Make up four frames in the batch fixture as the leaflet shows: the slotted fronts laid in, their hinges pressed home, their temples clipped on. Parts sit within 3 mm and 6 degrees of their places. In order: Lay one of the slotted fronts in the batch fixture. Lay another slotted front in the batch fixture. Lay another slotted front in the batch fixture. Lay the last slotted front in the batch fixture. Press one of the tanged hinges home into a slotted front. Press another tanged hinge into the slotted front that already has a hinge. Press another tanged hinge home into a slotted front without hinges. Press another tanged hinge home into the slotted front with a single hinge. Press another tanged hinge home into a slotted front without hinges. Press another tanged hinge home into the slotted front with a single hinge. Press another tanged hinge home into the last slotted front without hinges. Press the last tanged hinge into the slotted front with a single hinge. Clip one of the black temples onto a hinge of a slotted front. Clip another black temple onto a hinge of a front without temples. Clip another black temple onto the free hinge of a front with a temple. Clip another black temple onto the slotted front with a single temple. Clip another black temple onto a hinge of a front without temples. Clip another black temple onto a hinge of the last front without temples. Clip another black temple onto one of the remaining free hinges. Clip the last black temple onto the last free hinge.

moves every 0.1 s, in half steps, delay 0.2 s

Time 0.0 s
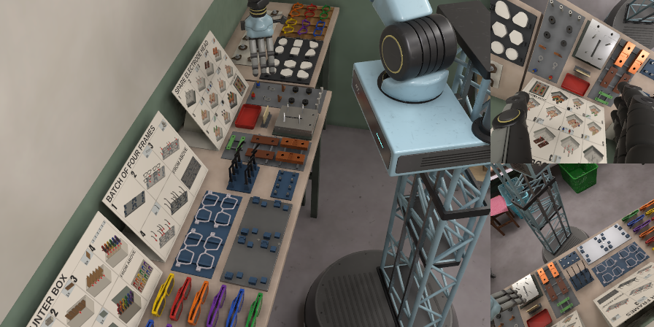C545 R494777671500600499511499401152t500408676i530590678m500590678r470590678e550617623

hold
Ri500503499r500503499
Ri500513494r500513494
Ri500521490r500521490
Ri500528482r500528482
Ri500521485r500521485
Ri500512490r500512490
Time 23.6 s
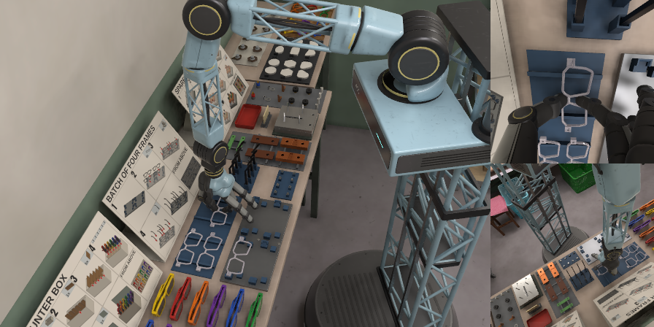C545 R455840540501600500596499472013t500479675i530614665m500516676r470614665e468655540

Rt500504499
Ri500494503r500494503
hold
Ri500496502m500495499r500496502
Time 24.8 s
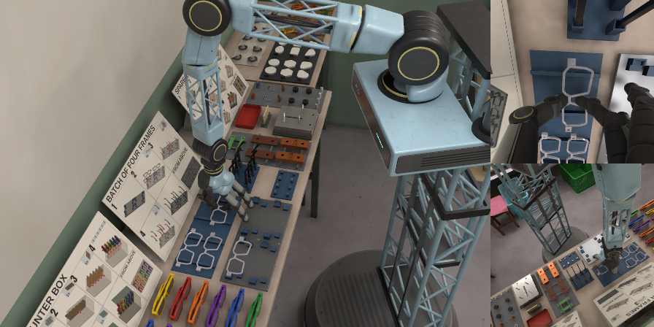C545 R455836540501600500596499472012t500480675i530600674m500515677r470600674e469652541

R573496474e492496393
R585500473
R584500480
R572502482500500500500
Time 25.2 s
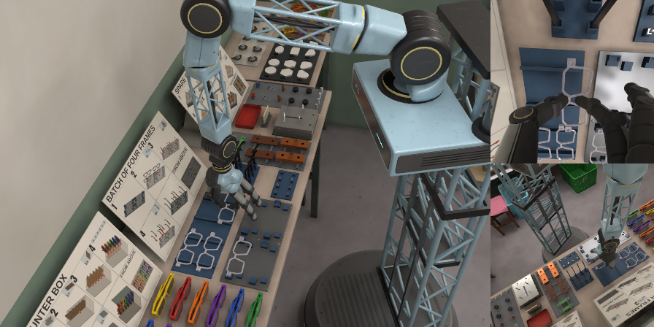C545 R464832536501600500596499472011t500480675i530600674m500515677r470600674e468647527

R555510487
R539518490
R523522496
R508520501
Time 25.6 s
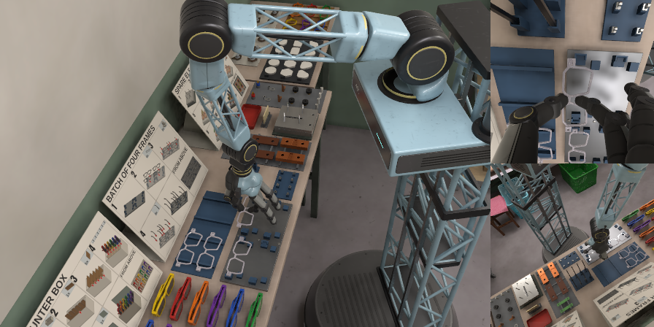C545 R479833532500600499596500472011t500480675i530600674m500515677r470600674e468651508

R503514500
hold
R500500500
hold
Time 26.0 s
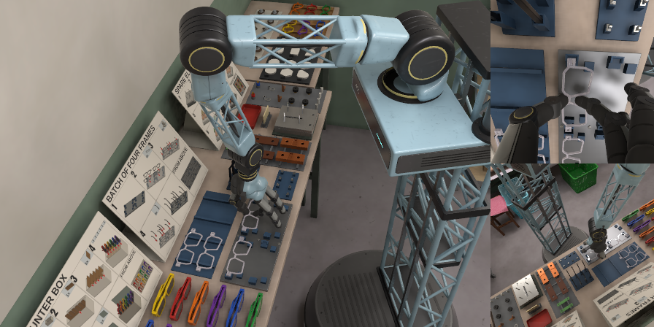C545 R482837532501600500596499472011t500480675i530600674m500515677r470600674e467656505

hold
hold
hold
hold
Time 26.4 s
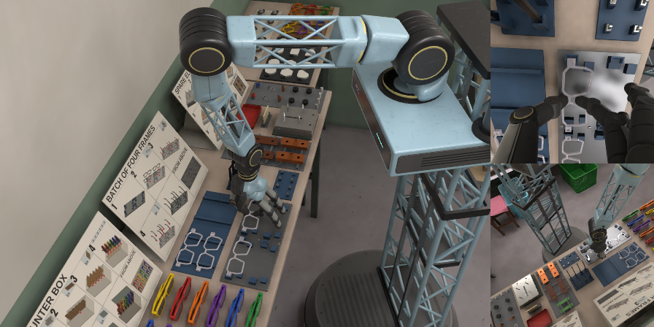C545 R482837532501600500596499472011t500480675i530600674m500515677r470600674e467656505

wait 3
R501502502
R503502503
R504504505
R501506504
R500508503
R498506501
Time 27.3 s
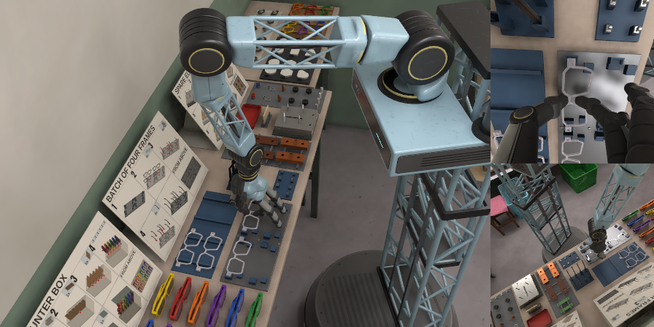C545 R482837533501600500596499472011t500480675i530600674m500515677r470600674e467656505

R500504500
hold
hold
R500500500
hold
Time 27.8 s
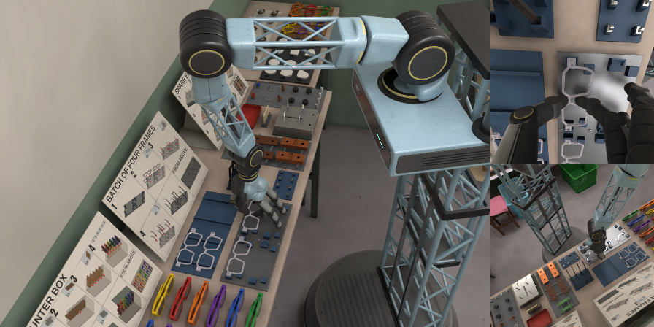C545 R482838533501600500596499472011t500481675i530600674m500515677r470600674e467657505

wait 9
R501500502
hold
hold
hold
R500502500t500502500i500503498m500498499r500503498
Ri500506497r500506497
R500504500i500507496r500507496
Ri500506496r500506496
R500504500m500497499
Rt500503499i500501499m500496499r500501499
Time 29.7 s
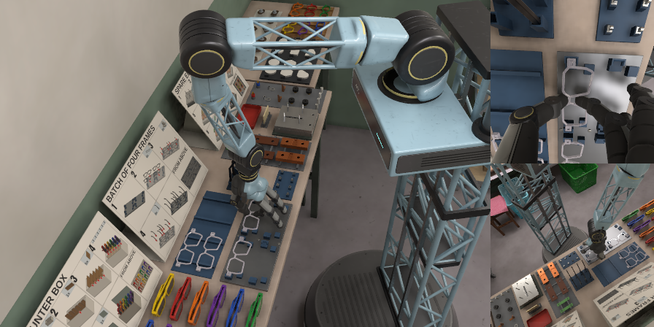C545 R482838533501600500596499472011t500481675i530605671m500515677r470605671e467657505

Ri500499501r500499501
Rt500504499i500496503m500495499r500496503
Ri500495503r500495503
Ri500494503r500494503
hold
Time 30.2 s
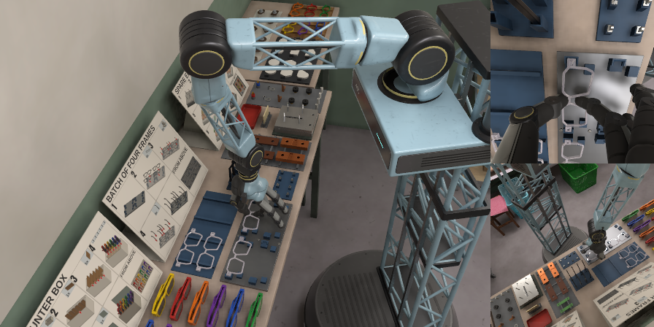C545 R482838533501600500596499472011t500481675i530607670m500515677r470607670e467658505

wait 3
Ri500499501r500499501
hold
R499504498
hold
hold
